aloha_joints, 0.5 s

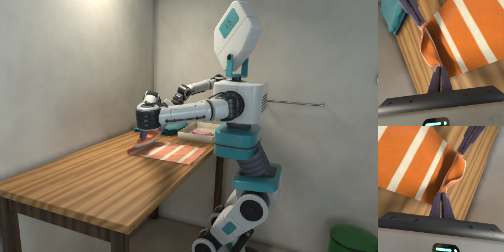R joints 101 45 -103 115 -102 54 -37, 505 -84 893, 39 36 -85, 82 28 50, 5. L joints 83 48 -81 115 -107 66 -44, 509 100 891, 39 -35 -85, -82 29 -50, 4. Torso joints 287. Base. Camera -223 1320 1290, 36 -91 -23, -93 -37 4
[1.442, 0.835, -1.417, 2.005, -1.864, 1.157, -0.760, 0.03, 1.760, 0.789, -1.791, 2.012, -1.778, 0.947, -0.644, 0.04, 0.287, 0.000, 0.000, 0.000]

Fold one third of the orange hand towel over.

[1.341, 0.955, -1.445, 2.121, -1.909, 0.998, -0.941, 0.00, 1.693, 0.890, -1.845, 2.129, -1.876, 0.813, -0.789, 0.00, 0.286, 0.000, 0.000, 0.000]
